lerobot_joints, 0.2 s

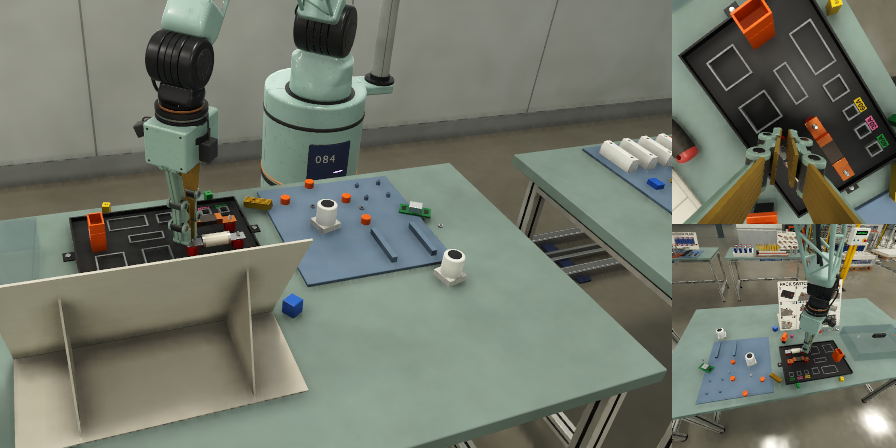R joints 41 37 103 0 40 91, 605 -504 856, 0 0 -100, -74 67 0, 9. Torso joints 5. Base. Camera 1671 -719 1617, -74 37 -56, 38 92 10
{"j1.pos": 41.2, "j2.pos": 37.0, "j3.pos": 103.0, "j4.pos": -0.1, "j5.pos": 39.8, "j6.pos": 91.1, "grip.pos": 5, "t1.pos": 5.0, "forward.pos": 0.0, "left.pos": 0.0, "turn_left.pos": 0.0}

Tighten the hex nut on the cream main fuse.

{"j1.pos": 41.3, "j2.pos": 36.8, "j3.pos": 103.4, "j4.pos": 0.3, "j5.pos": 39.7, "j6.pos": 106.5, "grip.pos": 13, "t1.pos": 5.0, "forward.pos": 0.0, "left.pos": -0.1, "turn_left.pos": 0.0}
